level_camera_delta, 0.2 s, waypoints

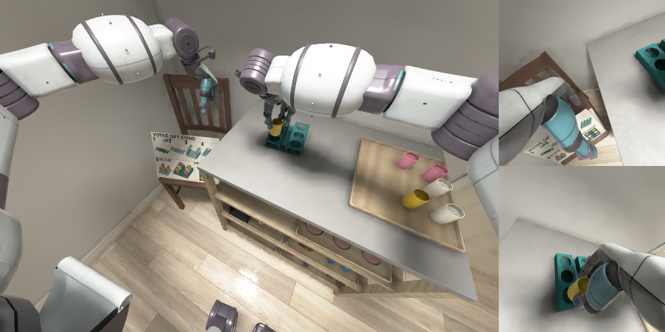R 107 418 547, 0 100 0, 82 0 57, 36, tips 21 29 153, 30 85 154, 6 86 154. L -168 408 635, -3 92 -39, -23 -38 -90, 68, tips 22 2 154, 22 -118 154, 9 -54 93. Base. Head 22 52. Camera 1375, 0 79 61, 100 0 0

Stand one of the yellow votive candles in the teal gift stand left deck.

R500512502500500500486t501513497i500492498m500495499 L500500500500500500499t500500500i500500500m500500500 B500500500 E499500
